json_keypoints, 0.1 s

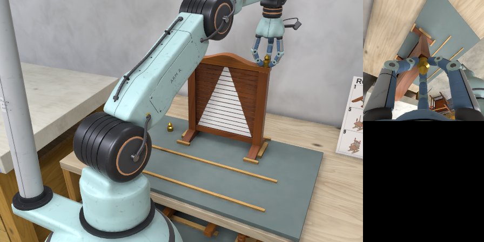R 634 -148 380, 0 0 -100, -100 -10 0, 21, tips 0 -19 146, 15 10 146, -16 8 146. Base. Camera -459 -393 787, 77 40 -50, 45 -89 -3
{"arm": {"points": [634.1, -148.5, 500.3, 654.4, -146.0, 380.3, 613.8, -150.0, 380.3], "thumb": [0.0, -18.9, 146.3], "index": [15.2, 9.7, 146.0], "middle": [-16.3, 8.3, 146.3]}, "base": [0.0, 0.0, 0.000]}

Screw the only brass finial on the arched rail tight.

{"arm": {"points": [634.1, -148.6, 500.2, 653.1, -146.8, 380.2, 615.1, -149.2, 380.2], "thumb": [0.0, -18.6, 145.8], "index": [15.3, 9.5, 145.6], "middle": [-15.9, 7.9, 145.9]}, "base": [-0.1, 0.0, 0.000]}
